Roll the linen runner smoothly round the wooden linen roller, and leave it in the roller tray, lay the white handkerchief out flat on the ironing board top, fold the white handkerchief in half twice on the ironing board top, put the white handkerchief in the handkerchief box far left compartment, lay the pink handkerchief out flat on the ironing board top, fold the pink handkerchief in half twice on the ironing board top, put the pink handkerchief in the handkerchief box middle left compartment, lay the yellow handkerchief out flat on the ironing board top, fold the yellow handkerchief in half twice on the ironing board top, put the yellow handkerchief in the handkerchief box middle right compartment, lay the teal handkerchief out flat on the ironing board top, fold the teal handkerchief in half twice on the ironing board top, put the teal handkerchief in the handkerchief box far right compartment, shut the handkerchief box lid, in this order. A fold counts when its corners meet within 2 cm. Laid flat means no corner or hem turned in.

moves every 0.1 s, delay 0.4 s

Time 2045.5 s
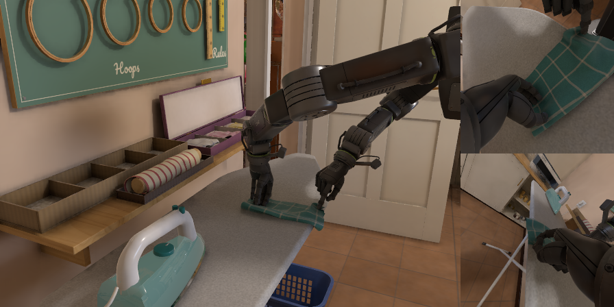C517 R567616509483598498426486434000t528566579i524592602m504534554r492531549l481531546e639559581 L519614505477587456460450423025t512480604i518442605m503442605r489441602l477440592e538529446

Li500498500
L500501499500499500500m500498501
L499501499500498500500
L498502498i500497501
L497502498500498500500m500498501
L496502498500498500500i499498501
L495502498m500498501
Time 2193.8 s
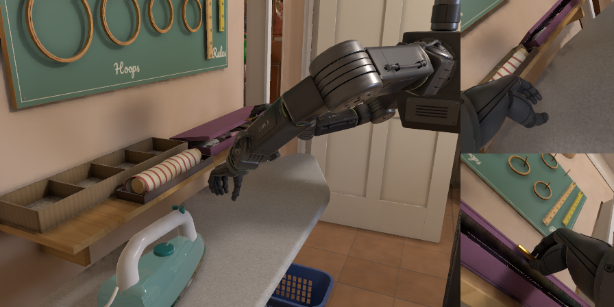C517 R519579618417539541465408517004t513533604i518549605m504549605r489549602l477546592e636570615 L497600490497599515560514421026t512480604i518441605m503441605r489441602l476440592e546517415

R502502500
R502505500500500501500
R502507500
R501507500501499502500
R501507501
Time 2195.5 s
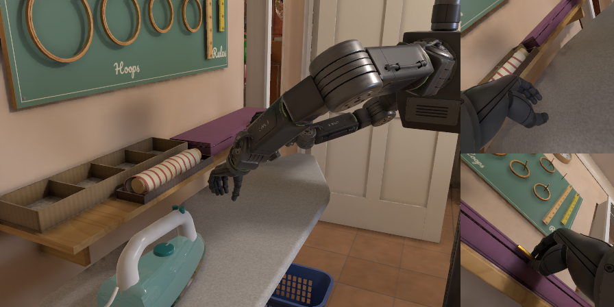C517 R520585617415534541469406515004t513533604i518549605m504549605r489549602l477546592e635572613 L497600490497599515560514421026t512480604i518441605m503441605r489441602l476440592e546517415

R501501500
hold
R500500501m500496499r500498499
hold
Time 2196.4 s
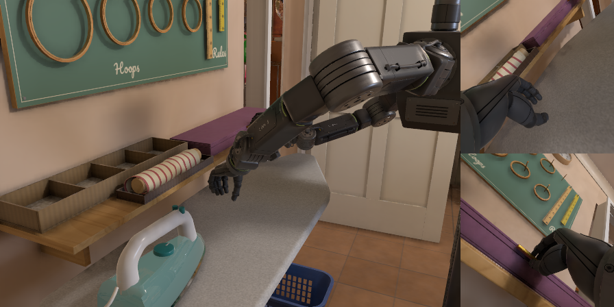C517 R520586617415534541469406515004t513533603i518550605m504549605r489549602l477546592e635572612 L497600490497599515560514421026t512480604i518441605m503441605r489441602l476440592e546517415

Rt500502499m500499499r501500500 L502500500
Rt500499500i500501500m500501500r499500500 L502499500e503504497
R502501500r499501500l500501500 Le503505496
R503501499r499500500 L501498500t500501500i500499500l500499500
R504501498t500499500r500501500l500502500 L501497499
R504501498i500501500m500501500 L501496499m500499500r500499500l500498500e503503496
R506501497500500501500t500493500i500507500m500507500r500508500l499508500 L501495498e505504495
R509500496t500496501i500504500m500503500r500503500l500506500 L502495498t500501500i500499500m500499500e505505494
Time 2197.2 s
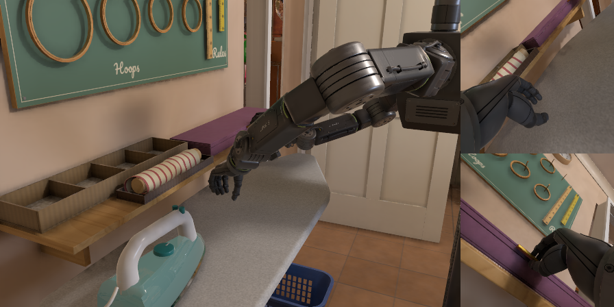C517 R520586617415534541469406515007t513532603i518551605m504551605r489550602l477547592e635573613 L498600490497599515560514421026t512480604i518441605m503441605r489441602l476440592e546518414

R511500495t500492501i500506500m500506500r500506500l500508500 L503494497m500499500r500499500e507504493
R513500494t500496501i500501500m500501500r501501500l501505500 L504493497e508504492
R515499493499500498500t500492500i500505500m500506500r501507500l501508500 L506491496501500501500t500506500i500495500m500495500r500495500l500495500
R518497493498500496500t500497500i500501500m500501500r500502500l500503499 L507489495503500502500t500501500i500499500m500499500r500499500l500499500
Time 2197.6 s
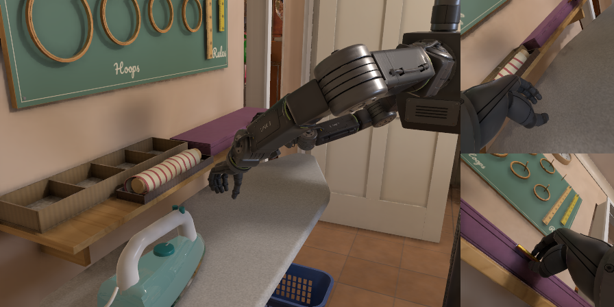C517 R521586617415534541469406515014t513528604i518555605m504555605r489554602l476551592e636573613 L497599490497599515560514421028t512481604i518440605m503440605r489440602l476438592e547519413

R521492491497501494500t500494500i500505500m500505500r500506500l500506499 L509486494504500503500t500506500i500495500m500495500r500494500l500494500
R524489489496501493500t500498500i500502500m500502500r500502500l500502500 L510484492505500504500t500501500i500499500m500499500r500499500l501498500
R527486488496501493500t500493500i500505500m500505500r500506500l500507500 L511482491505500504500t500506500i500494500m500494500r500494500l501494500e525507482
R529484488496501493500t500498500i500502500m500503500r500502500l500504500 L511481490506500504500t501501500i500499500m500497500r500498500l500494500e526506482
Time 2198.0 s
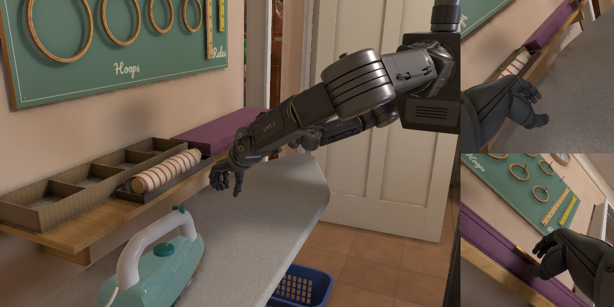C517 R525586615416535541469406515025t513521604i518559605m503559605r490559602l477560592e639573613 L498596489497599515560514421034t512484604i518437605m503437606r489437602l476435592e550520411

R530483489496500492500t500494500i500505500m500505500r500505500l500506500e515490506 L511480490505499504500t501506500i500495500m500495500r500495500e526504483
R530483489496500491500t500499500i500501500m500502500r500501500l500504500e522485514 L511479490504499504500t500501500i500499500m500499500r501500500l500496499e526503484
R530483488495500491500t500494500i500505500m500505500r500505500l500504500e520484515 L512479489503498504500t500506500i500494500m500495500r500495500
R530482488495500490500t500499500i500501500m500502500r500501500 L512477489503498504500t500502500i500499500m500499500r500499500l500497499
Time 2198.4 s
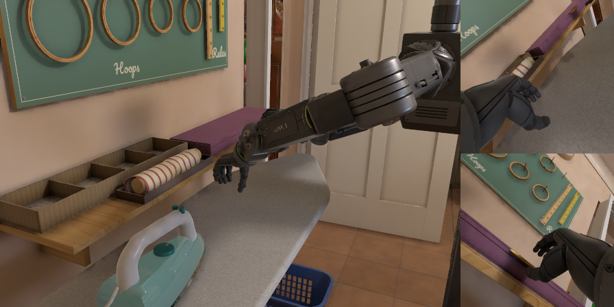C517 R532583612419542540462409519034t513516604i518563605m503563605r489564602l477565592e645572616 L501591486493598520559521422041t512487604i518434605m503433606r489433602l477430592e556523406

R530481487495500490500t500494500i500506500m500505500r500506500l500504500 L513477490503498504500t500506500i500494500m500495500r500494500
R530479486495500490500t500498500i500501500m500501500r500501500l500504500 L514477490503498504500t500503500i500499500m500499500r500499500
R530478485495499490500t500494500i500506500m500505500r500506500l500504500 L514477490503498504500t500506500i500494500m500494500r500494500l500497499
R529478486495499490500t500490500i500509500m500509500r500509500l500506498 L513476491503498504500t500510500i500490500m500490500r500490500l500494498
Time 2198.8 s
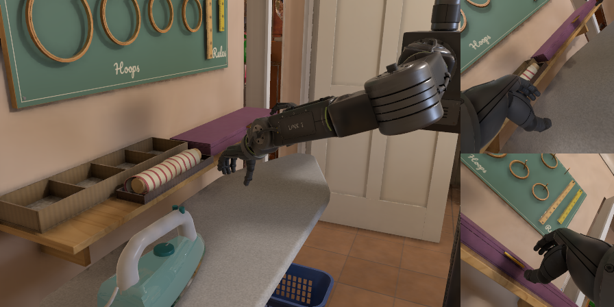C517 R541578608423551538454414524043t512512604i518567605m503568605r489567602l477570592e652568620 L504585483488596524559526424049t513491604i518430606m503429606r489429602l477425591e564524401

R523482489496499492500t500485500i500515500m500514500r500515500l500510496 L511480493503499503500t500514499i500488500m500485500r500485500l500490495e524506492
Rt500484499i500516499m500516500r500516500l500509496 Lt500512498i500490499m500487499r500490500l500491496
R507495497499500497500 L503495498501500501500t500507499i500493499r500493499
Rl500505497
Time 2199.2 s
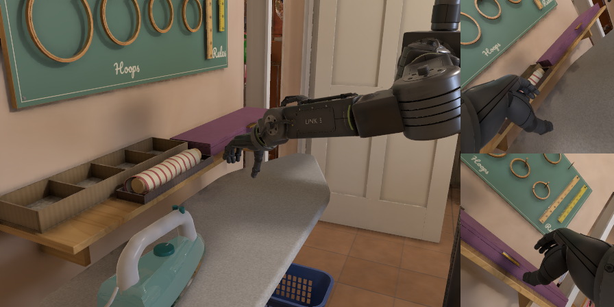C517 R550571604429561535446421528051t512508605i518571605m503572605r489572602l477576592e657562623 L508577480484595527560532426059t512497605i518425606m503425606r489425603l477422591e573525397

Lm500499500
L501500500
hold
hold
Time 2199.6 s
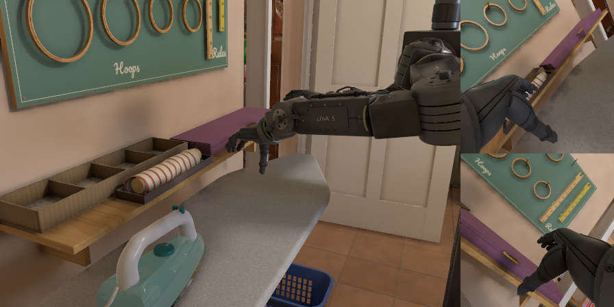C517 R555568602433566533441425530081t512491604i518589604m503589606r489589603l477585587e660559625 L510573479481594529560534427081t512510603i518412605m503411605r489412602l476413586e579526395

hold
hold
hold
hold
hold
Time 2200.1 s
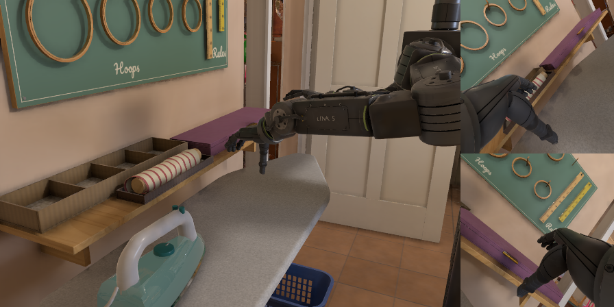C517 R555568602433567533440425530081t512490603i518589604m503589606r489590603l477585587e660558625 L510573479481594529560534427081t512511603i518411604m503410605r489410602l476412586e579526395

hold
hold
hold
hold
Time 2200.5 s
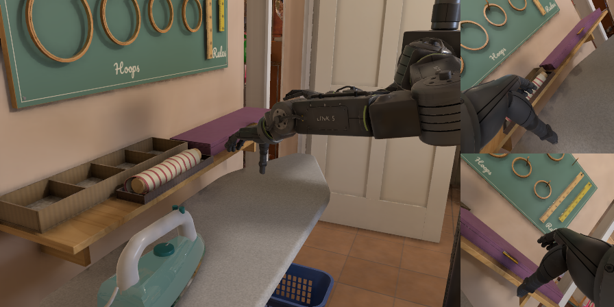C517 R555568602433567533441425530081t512490603i518589604m503589606r489590603l477585587e660558625 L510573479481594529560534427081t512511603i518411604m503410605r489410602l476412586e579526395

hold
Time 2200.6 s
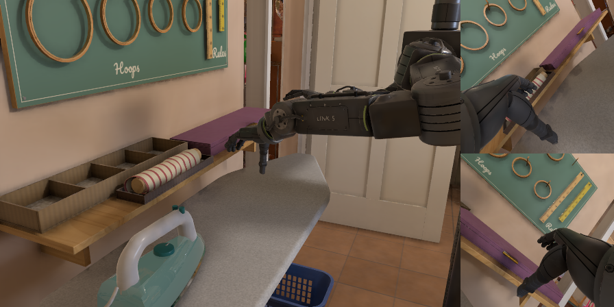C517 R555568602433567533441425530081t512490603i518589604m503589606r489590603l477585587e660558625 L510573479481594529560534427081t512511603i518411604m503410605r489410602l476412586e579526395

hold
hold
hold
hold
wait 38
done
